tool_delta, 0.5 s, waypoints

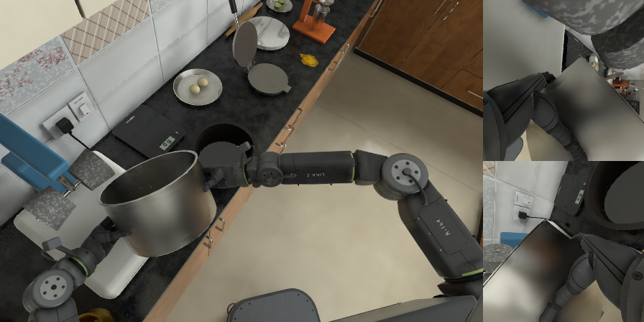R -48 669 294, -87 0 -49, -33 74 58, 81, tips 12 -31 89, 18 110 90, 3 111 90, -11 111 87, -26 105 71. L -190 672 197, 82 1 58, 39 -75 -54, 81, tips 12 31 88, 18 -110 89, 3 -111 90, -10 -111 88, -26 -105 70. Camera 906, 10 87 48, 99 -11 0

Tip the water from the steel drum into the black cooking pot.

R499493515502500500500t506512508i500494504m501474509r500498502l500500499 L502507515496500501500t505489508i501514508m502528509r500502502l500500500
